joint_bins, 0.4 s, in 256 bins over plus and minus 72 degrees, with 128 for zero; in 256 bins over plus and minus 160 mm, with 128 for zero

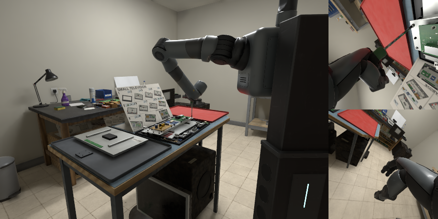R joints -35 105 2 84 -26 44 102, 469 -516 184, 0 0 -100, 84 54 0, 63, tips 16 7 123, 27 86 125, 6 86 125, -16 86 121. L joints 75 79 -116 117 -16 -61 35, 600 324 173, 64 74 -21, -68 67 30, 0, tips 23 -35 95, 24 -41 68, 6 -40 66, -13 -39 60. Torso joints 739. Base. Camera -683 453 370, 98 1 -22, 1 -100 -1

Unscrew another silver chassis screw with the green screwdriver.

127 128 130 128 127 128 129 165 128 128 128 128 128 128 128 128 128 128 128 128 127 116 134 128 154 96 129 0 128 128 128 128 128 128 128 128 130 128 132 125 127 128 128 128
